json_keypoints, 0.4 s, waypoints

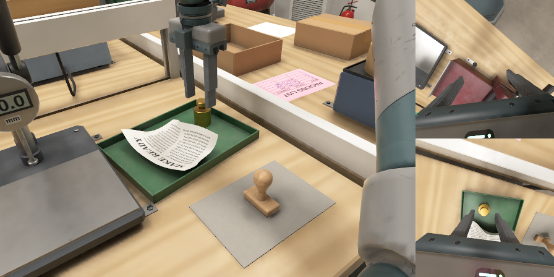R 351 -749 81, 0 0 -100, -79 61 0, 60. L 678 -79 245, 0 0 -100, 0 100 0, 128. Camera 213 -121 409, 16 -81 -57, -98 -17 -3
{"right": {"points": [351.3, -749.4, 201.2, 383.0, -773.6, 81.1, 319.4, -724.6, 81.2]}, "left": {"points": [678.0, -79.4, 365.2, 677.5, -5.2, 245.3, 677.7, -153.2, 245.1]}}

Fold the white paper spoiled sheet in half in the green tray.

{"right": {"points": [348.4, -755.8, 154.0, 378.3, -779.3, 33.9, 317.6, -732.6, 34.0]}, "left": {"points": [677.7, -79.6, 365.2, 677.5, -5.6, 245.2, 677.5, -153.6, 245.1]}}
